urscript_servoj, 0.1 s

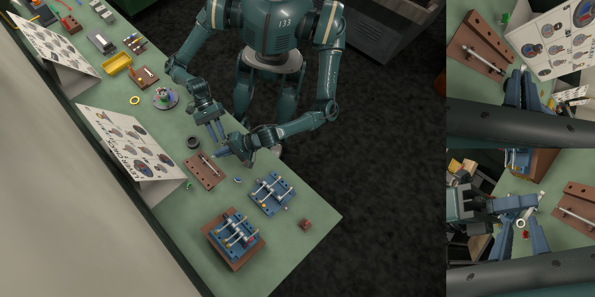R joints 43 32 -38 113 -131 61 44, 548 -61 166, 63 60 -49, 36 -79 -50, 24. L joints 56 14 -44 77 -106 60 38, 601 -49 142, 31 -80 -52, -16 -58 80, 4. Torso joints 435. Base. Camera 977 170 1062, -39 -20 -90, -32 94 -7
servoj([0.7453, 0.5665, -0.6563, 1.9657, -2.2885, 1.0593, 0.7621]) # right
rq_move(199) # right
servoj([0.9778, 0.2367, -0.7603, 1.3366, -1.8428, 1.0444, 0.6621]) # left
rq_move(246) # left
set_torso([0.435])
set_base([0.000, 0.000, 0.0000])

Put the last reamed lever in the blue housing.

servoj([0.7595, 0.6612, -0.6422, 1.9730, -2.1347, 1.0574, 0.6008]) # right
rq_move(176) # right
servoj([0.9932, 0.2665, -0.7621, 1.3193, -1.8297, 1.0651, 0.5976]) # left
rq_move(255) # left
